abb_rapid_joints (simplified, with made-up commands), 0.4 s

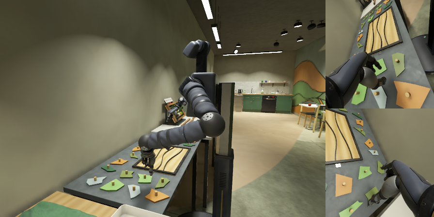R joints -29 56 31 110 86 -69 -43, 379 -440 1005, 0 0 -100, 76 65 0, 72, tips 15 -12 123, 16 105 124, 6 44 74, -10 40 67, -22 39 60. L joints -53 54 24 116 93 -58 -80, 242 367 899, 0 -1 -100, -34 94 -1, 15, tips 15 -25 124, 16 -67 125, 6 -44 74, -10 -40 66, -21 -39 59. Torso joints 833. Base. Camera -122 1165 1354, 35 -93 -14, -94 -35 0
T_ROB_R: MoveAbsJ [-28.7,55.8,30.8,109.7,85.6,-69.0,-42.8], v10, fine, tool0;
T_ROB_R: g_MoveTo 72.0;
T_ROB_R: Set_thumb [15.1,-12.3,123.0];
T_ROB_R: Set_index [15.6,105.5,123.8];
T_ROB_R: Set_middle [5.9,44.0,74.0];
T_ROB_R: Set_ring [-10.2,39.8,66.5];
T_ROB_R: Set_little [-21.6,38.9,60.2];
T_ROB_L: MoveAbsJ [-52.8,53.6,23.9,115.6,93.4,-58.2,-79.6], v10, fine, tool0;
T_ROB_L: g_MoveTo 15.2;
T_ROB_L: Set_thumb [15.3,-25.5,123.8];
T_ROB_L: Set_index [15.6,-67.4,124.7];
T_ROB_L: Set_middle [6.2,-43.9,73.7];
T_ROB_L: Set_ring [-9.9,-40.1,65.6];
T_ROB_L: Set_little [-21.3,-38.8,59.2];
Set_torso [833.0];
Set_base [0.0,0.0,0.0];

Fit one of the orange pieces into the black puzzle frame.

T_ROB_R: MoveAbsJ [-28.6,55.9,30.7,109.6,85.5,-69.0,-42.8], v10, fine, tool0;
T_ROB_R: g_MoveTo 71.8;
T_ROB_R: Set_thumb [14.9,-12.0,123.1];
T_ROB_R: Set_index [15.8,105.6,124.2];
T_ROB_R: Set_middle [6.0,44.0,73.8];
T_ROB_R: Set_ring [-10.4,40.0,67.0];
T_ROB_R: Set_little [-21.4,38.9,60.0];
T_ROB_L: MoveAbsJ [-53.3,44.5,30.0,107.6,93.9,-67.3,-92.7], v200, fine, tool0;
T_ROB_L: g_MoveTo 17.9;
T_ROB_L: Set_thumb [15.3,-23.4,124.0];
T_ROB_L: Set_index [14.7,-69.8,125.8];
T_ROB_L: Set_middle [6.2,-43.9,74.7];
T_ROB_L: Set_ring [-10.0,-39.9,66.1];
T_ROB_L: Set_little [-21.1,-38.8,60.3];
Set_base [-0.1,0.0,0.0];
